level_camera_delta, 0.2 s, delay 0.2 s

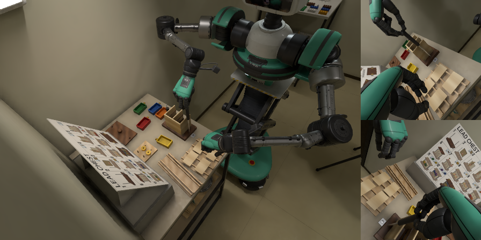R -32 651 609, -6 100 4, -46 0 -89, 7, tips 14 36 124, 24 59 125, 6 57 126, -10 43 56, -22 42 51. L 70 708 399, -7 100 -5, 58 0 -81, 13, tips 15 -33 124, 24 -61 125, 7 -61 125, -10 -40 66, -21 -39 60. Base. Camera 1672, -7 78 63, 100 9 0

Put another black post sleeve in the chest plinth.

R500522500500500500493t501507498i499497499m501496498r500500500l501500500 L500500500t500500500i501499500m500500500r500500500l500500500 B500500500
